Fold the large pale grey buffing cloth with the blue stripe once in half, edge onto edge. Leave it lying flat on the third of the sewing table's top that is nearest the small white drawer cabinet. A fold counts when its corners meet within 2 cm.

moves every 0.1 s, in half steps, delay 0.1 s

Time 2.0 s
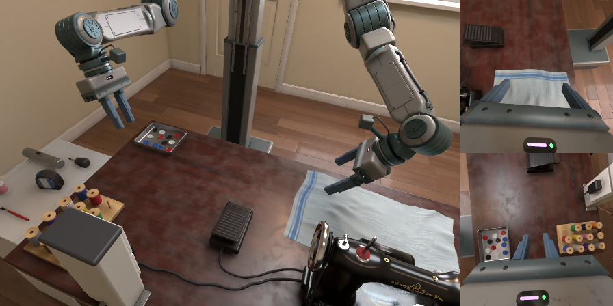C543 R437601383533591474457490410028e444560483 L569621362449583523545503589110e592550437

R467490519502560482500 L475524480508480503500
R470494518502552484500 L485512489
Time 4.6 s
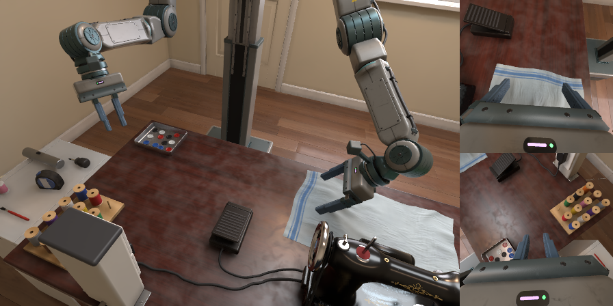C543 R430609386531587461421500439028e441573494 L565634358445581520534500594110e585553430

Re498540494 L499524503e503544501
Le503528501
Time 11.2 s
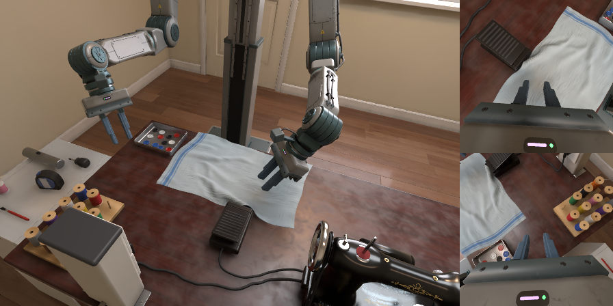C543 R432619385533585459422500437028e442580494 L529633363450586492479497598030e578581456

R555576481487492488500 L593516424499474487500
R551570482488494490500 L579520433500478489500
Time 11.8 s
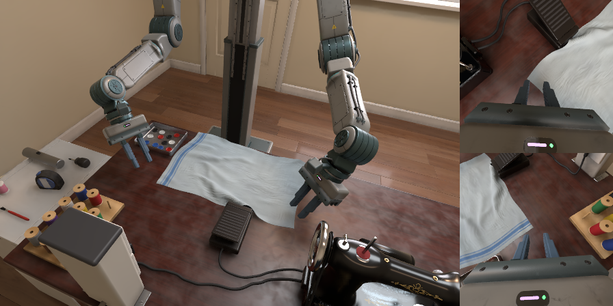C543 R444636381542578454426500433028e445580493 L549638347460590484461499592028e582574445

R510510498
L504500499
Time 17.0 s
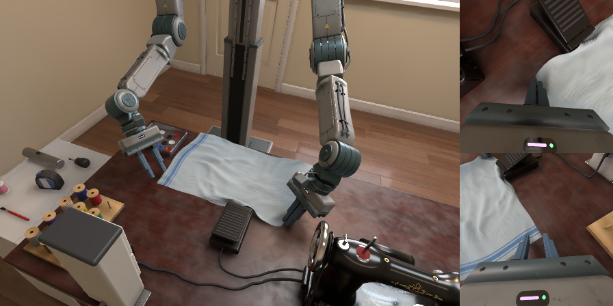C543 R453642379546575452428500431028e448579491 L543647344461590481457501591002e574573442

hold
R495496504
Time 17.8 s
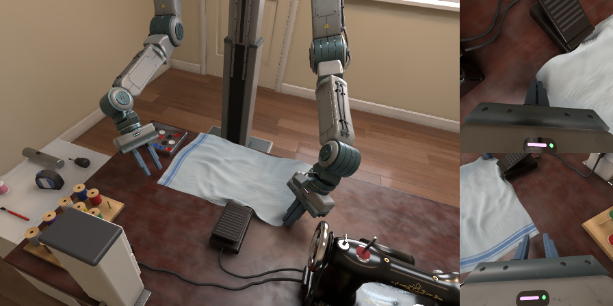C543 R451642379547574452428501430028e446579491 L543647345461590481457501590002e574573442

R528526472
R518520485
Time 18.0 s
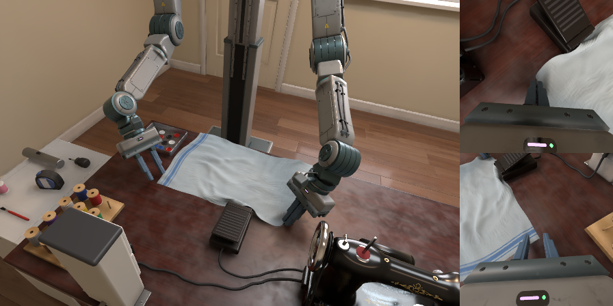C543 R454644376546575452428500431028e447577488 L543647344461590481457501590002e574573442

hold
hold
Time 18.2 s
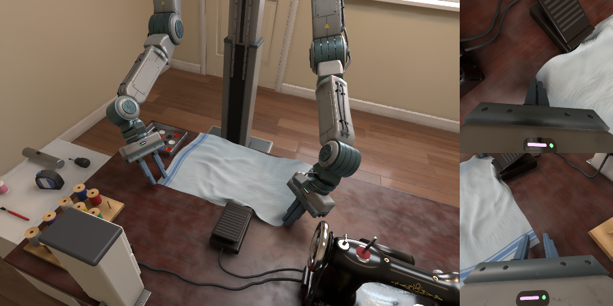C543 R455646375546575452428500431028e447576485 L543647344461590481457500591002e574573442

hold
hold
hold
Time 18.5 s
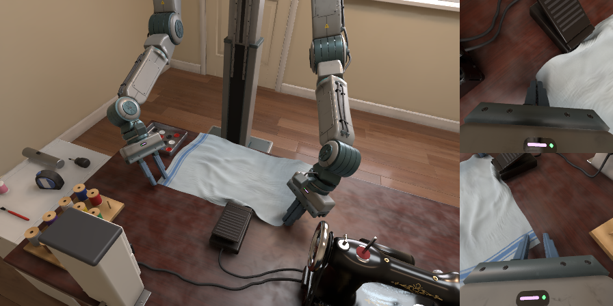C543 R456646375546575452428500431028e447575485 L543647344461590481457501591002e574573442

R500500500
R500502500
R500504500
hold
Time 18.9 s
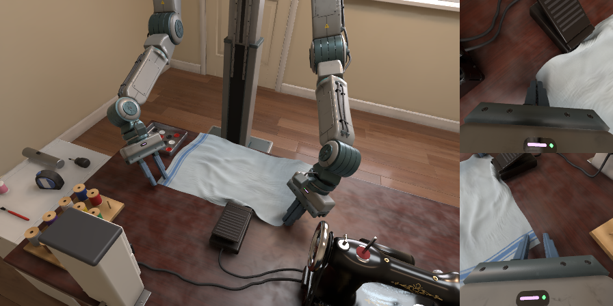C543 R456646374546575452428500431028e447575485 L543647344461590481457501591002e574573442

R499502503
R499502503500500500493
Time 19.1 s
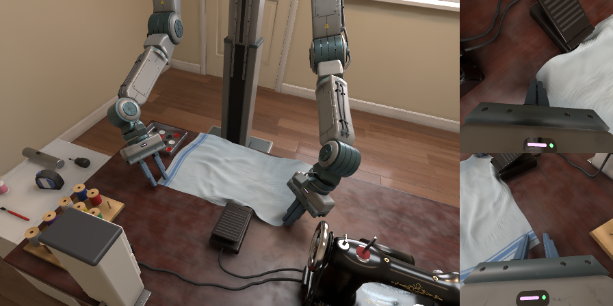C543 R456646374546575452428500431028e447575485 L543647345461590481457501590002e574573442

R502502506
R505502507501500502486
R506502510
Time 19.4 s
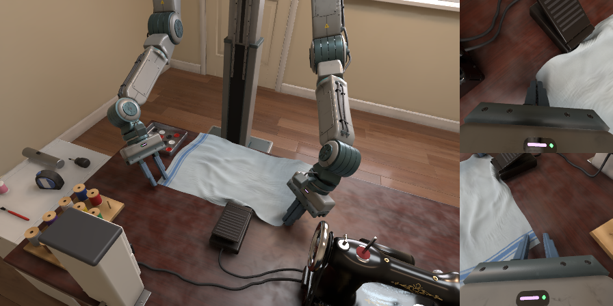C543 R456646374546575452428500431028e447575485 L543647345461590481457501590002e574573442

R509502512501500502472
R506502510
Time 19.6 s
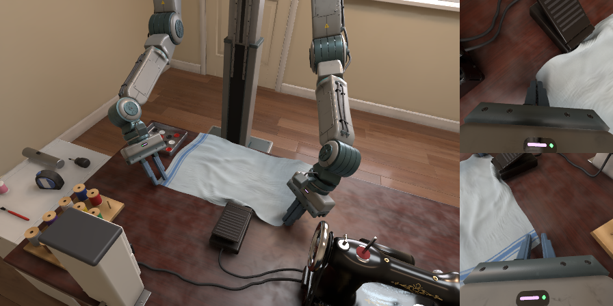C543 R456646375546575452428500431014e448575485 L543647345461590481457501590002e574573442

R505504509
R505504509
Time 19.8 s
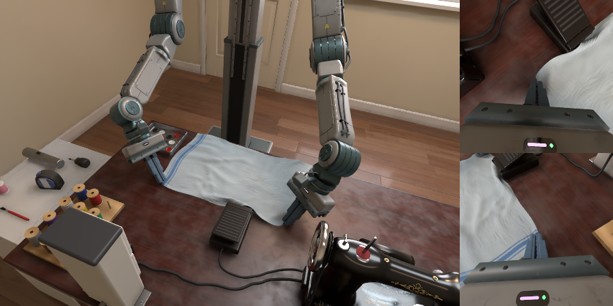C543 R457646375546575452428500431001e449576486 L543647345461590481457501590002e574573442

R508504510
hold
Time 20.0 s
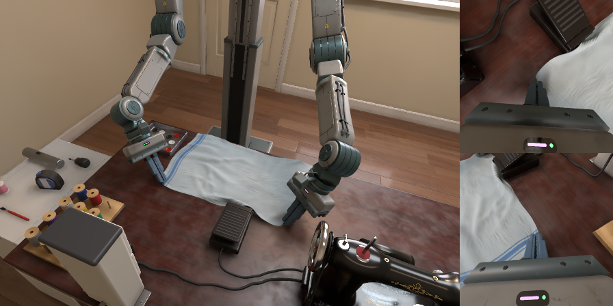C543 R457646376545575452428500431001e449576487 L543647345461590481457501591002e574573442

R505506507
hold
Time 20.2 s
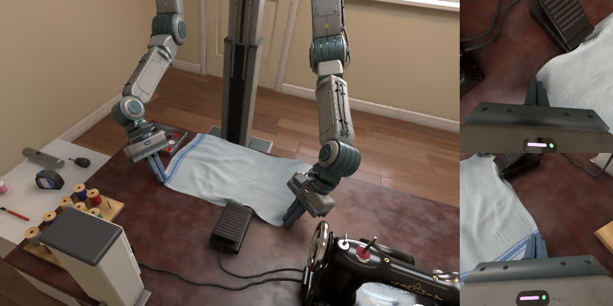C543 R458646376545575452428500431001e450577487 L543647345461590481457501591002e574573442

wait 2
R498482507506500500500 L499480509502502499500
R495458508515500499500 L499454515
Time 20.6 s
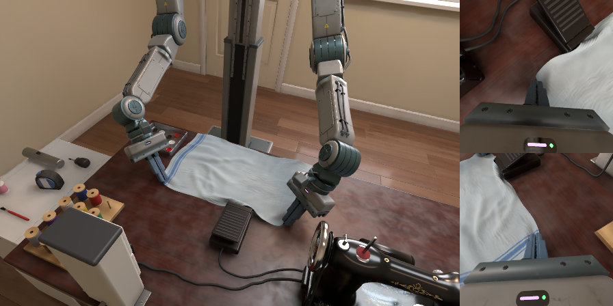C543 R458647376545575452428499431001e450577487 L543647345461590481457501590002e574573442

R490420508523500498500 L500418522501504502500
R487390509527500498500 L497388527499506503500
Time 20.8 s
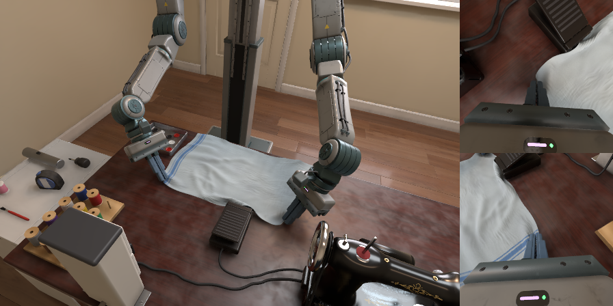C543 R458645377546576454428502431001e450577488 L543645345461590482458500591002e575574443

R485372512533500498500 L498370533498506505500
R482364515536498499500 L495360536498508505500
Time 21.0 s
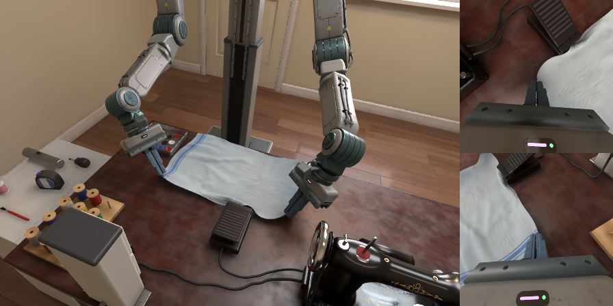C543 R457638377546579459428507431001e451577487 L543638347461590482459500591002e579575446

R477362519532496500500 L491362544
R471366524525494503500 L485366555500508504500
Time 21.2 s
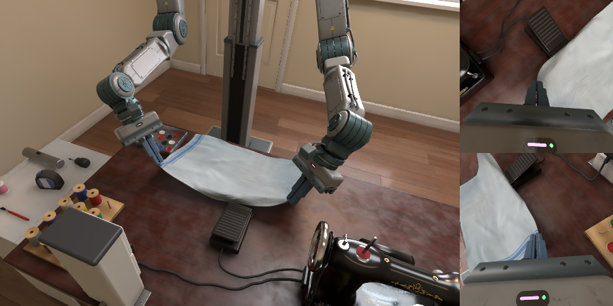C543 R456627378546582467428513432001e451575485 L543627349459590482460500592002e583576448

R460376535511490506500 L474376572
R451386545497484510500 L465386588501506502500
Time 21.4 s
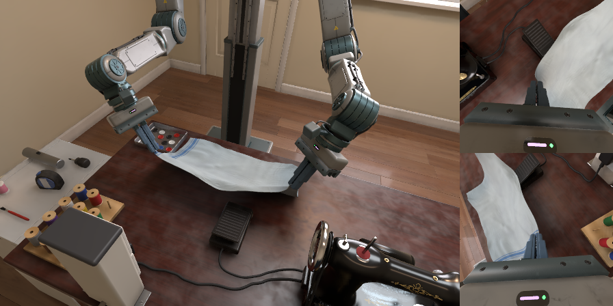C543 R454617379546585474429518432001e450573482 L542617353458589483462500592002e587576450

R444396554487480511500 L457394600501506502500
R441404557482478513500 L454402608501506502500
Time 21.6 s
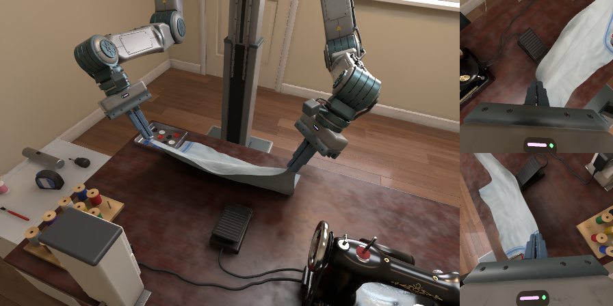C543 R450608382545586476430517430001e449573482 L540608359457589483463500593002e590576453

R441406557477476513500 L452406609500506500500
R440410555477476513500 L452408609500506500500
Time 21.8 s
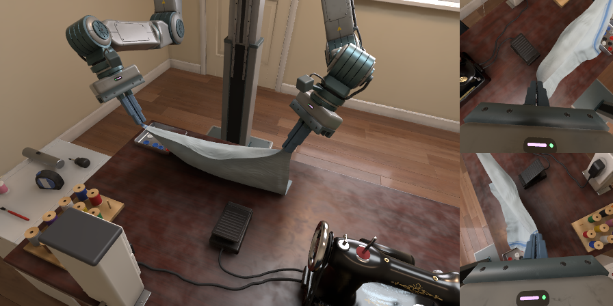C543 R446600386543587475434511426001e448575484 L536600367457589484465500594002e592577457

R440410555477474513500 L452410609502506499500
R437414552478472515500 L448412606503506501500
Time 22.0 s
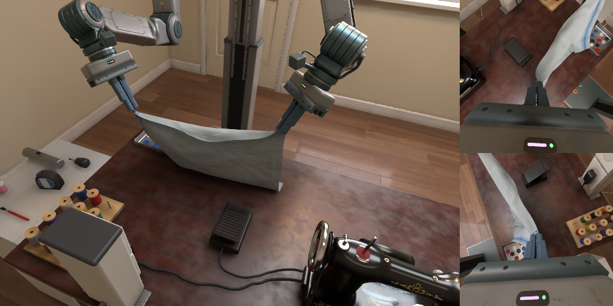C543 R441593391542586472439504421001e445576487 L532593375457589484466500594002e592579460

R427428539480468514500 L437428597501506502500
R420450516485462512500 L428450579500508500500
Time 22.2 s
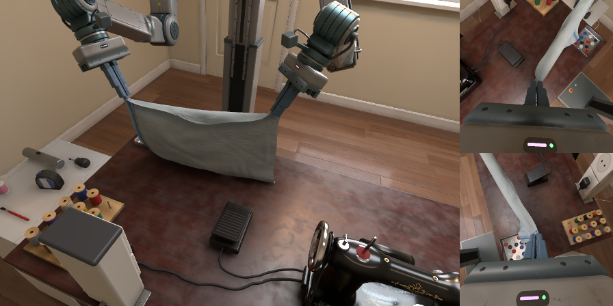C543 R436586395541586469444497417001e442577488 L529586383456589485467500595002e591580462

R424486480494458511500 L431486537496510500500
R435520443502456512500 L441520491493514498500
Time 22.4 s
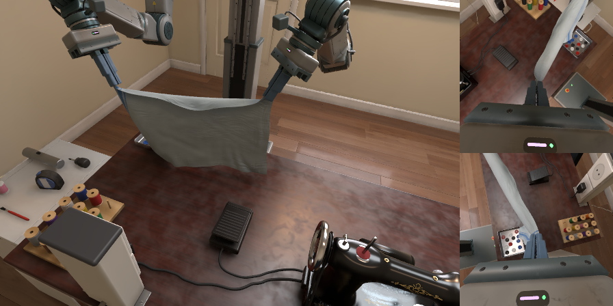C543 R430581397540586469453490412001e436577489 L524581390456588486469500595002e586582463

R458552413506460515500 L461550444489518498500
R479570396502466516500 L481572413485522499500
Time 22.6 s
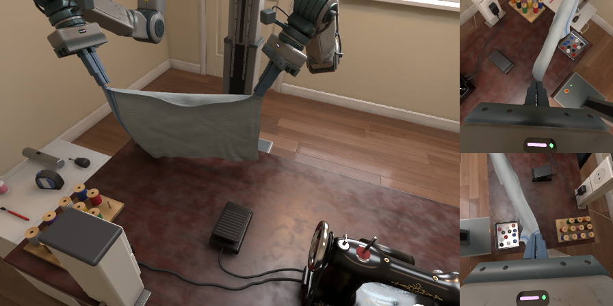C543 R425582394541587474464489407001e430573484 L518581392456588486472502596002e578584464

R495582393491472521500 L495584399480524497500
R500588395478478521500 L502590394475524497500
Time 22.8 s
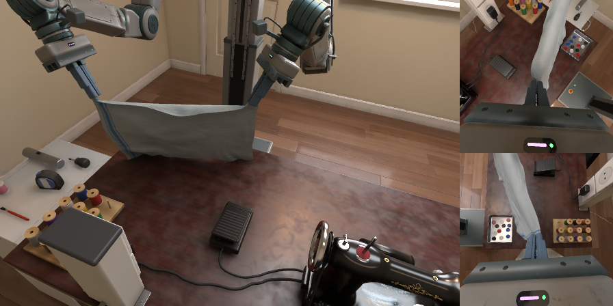C543 R422587385541589479474490404001e429568478 L515587385455588485478505597002e574585463

R501594397466482524500 L500592395473526496500
R499596397461484521500 L499594397473526496500
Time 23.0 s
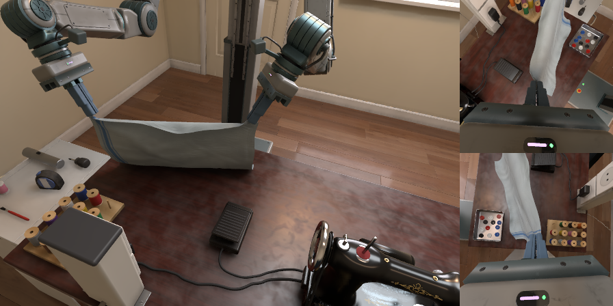C543 R422594377537590479482485403001e429564473 L516594377455588484484510598002e573584461

R497592403461486521500 L498590400474524495500
R499584408462486519500 L501586408476522494500
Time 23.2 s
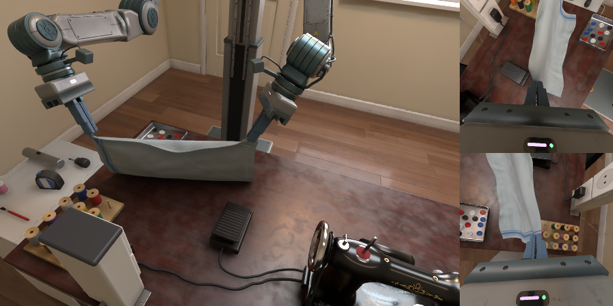C543 R422601369533590472487475404001e430562471 L516601369454587481492517598002e571583459

R501574418466488517500 L502574416479520495500
R501562431470490516500 L503564430481518496500
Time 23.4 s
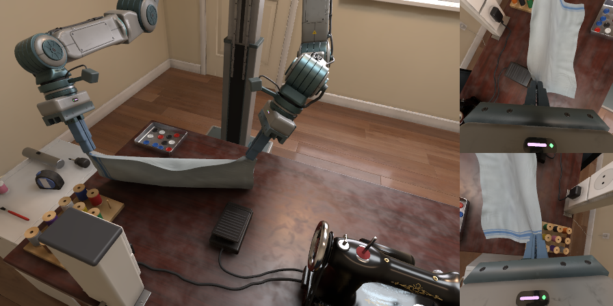C543 R422609361530588464493465407001e431559468 L515608361454586478498523597002e570582456

R501550446475494512500 L502550444484514498500
R499538460478496510500 L501538459486510497500
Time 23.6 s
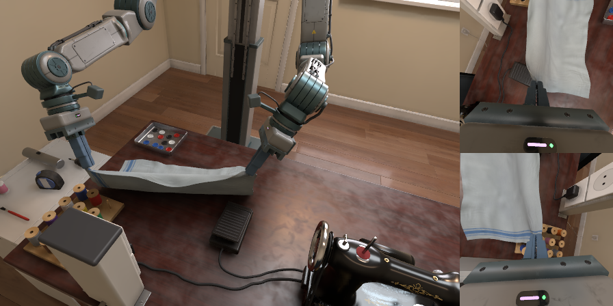C543 R422614355528586458497457410001e430556465 L515614354454586477504528596002e568581453

R500524477 L501522474
R500510489 L501510487495504498500
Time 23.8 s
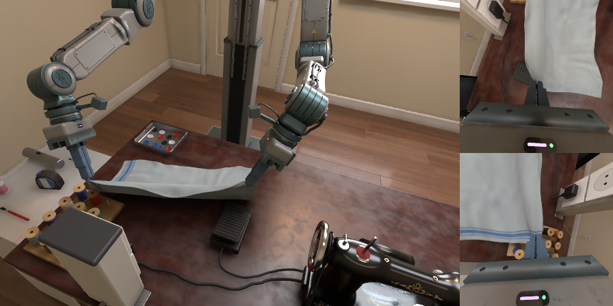C543 R422618351526584453500451413001e430553463 L515618350454585475507532595002e567580451

hold
hold
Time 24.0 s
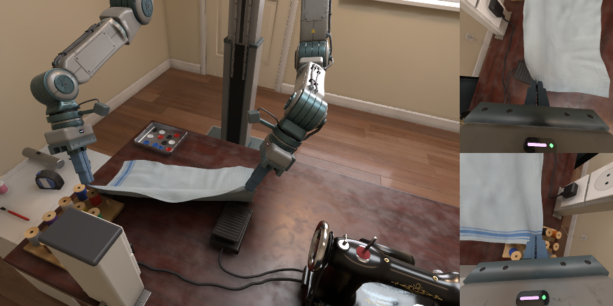C543 R422620349526583451501449414001e430552462 L516619349454585474508533594002e566580451

hold
hold
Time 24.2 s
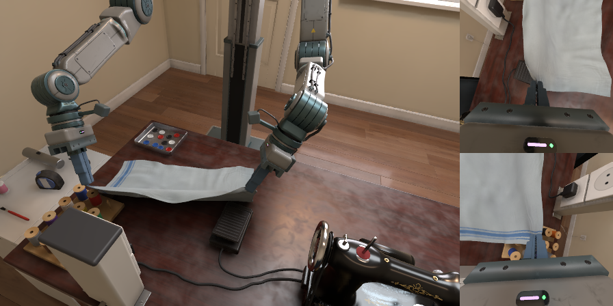C543 R422620349525583451501449414001e430552462 L516620349454585474509534594002e566580450

hold
R501494519506488500500 L499498515499508498500
R502490533513478499500 L501496530500516496500
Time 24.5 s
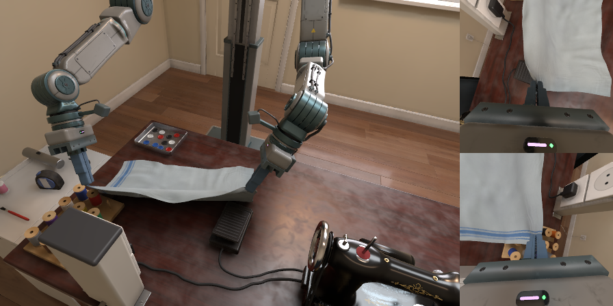C543 R422620349525583451501449414001e430551462 L516620349454585474509534594002e566579450

R502486551519468499500 L502496544499524492500
R504484561523462500500 L502494551498530490500
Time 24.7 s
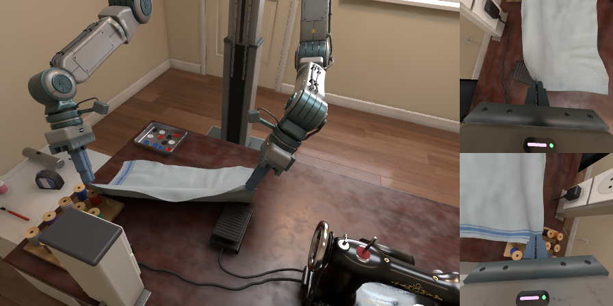C543 R422620351528585455507452413001e429551461 L516620351454585476514533593002e567580451

R503484569526458501500 L504496556500534489500
R504488571526456501500 L503500559500536489500
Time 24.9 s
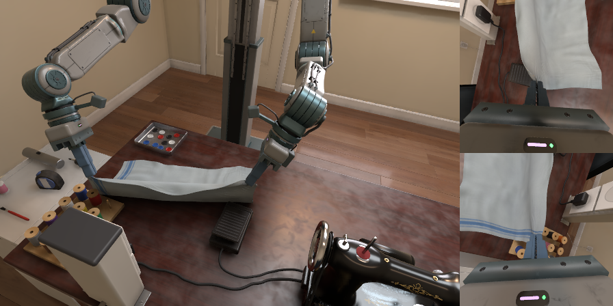C543 R423618356533587464516457411001e428551461 L516619355454587479522534592002e567581452

R504502578521454505500 L504510565499540487500
R505518580514454509500 L503524569499542487500
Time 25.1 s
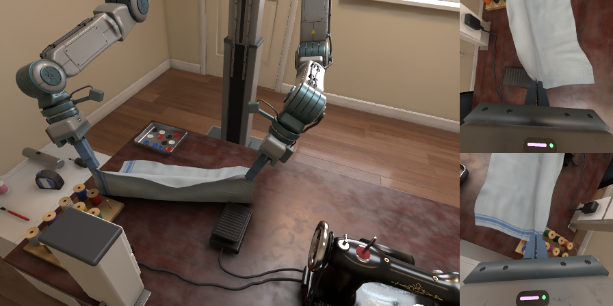C543 R423618361536590474527464411001e427550461 L516620359455588484532533589002e568581454

R505538586508458510500 L503538576499538487500
R506552588504466509500 L502550578500532489500
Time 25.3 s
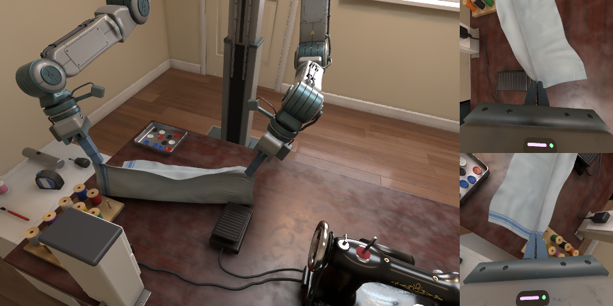C543 R423620367536592482539468414001e427552462 L516622364457590489543531585002e568582456

R505564586503476507500 L502558578501524491500
R506570583500482506500 L502564577500516494500
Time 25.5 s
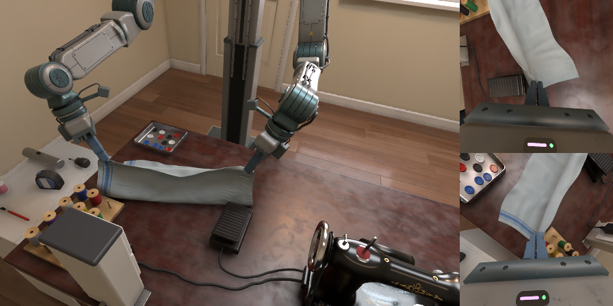C543 R423624374535593486547470417001e429557466 L517626371459591492551530581002e568584460

R505572580500486506500 L503568574500514494500
R506574577500488504500 L502568572500512496500
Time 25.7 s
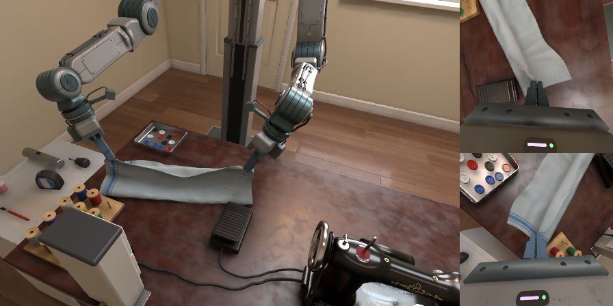C543 R424630380534593488552471420001e430562471 L517631376460591494555529578002e568586464

R505570573501490504500 L502564566500512496500
R504564565501490504500 L501556559500510496500
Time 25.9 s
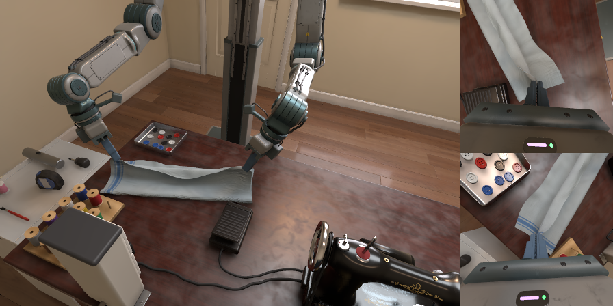C543 R424636386534594489555471421001e432567476 L517637382461592496558528576002e568588469

R502552555501490504500 L502546551500510496500
R501538542500490504500 L502534540500508496500
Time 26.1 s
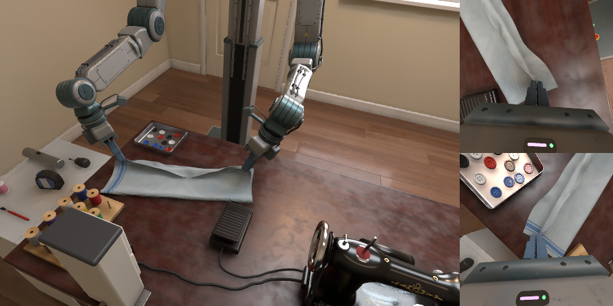C543 R424641391533594491557472423001e433571480 L517641386462592497561528575002e567589473

R503524529 L501522525499506498500
hold
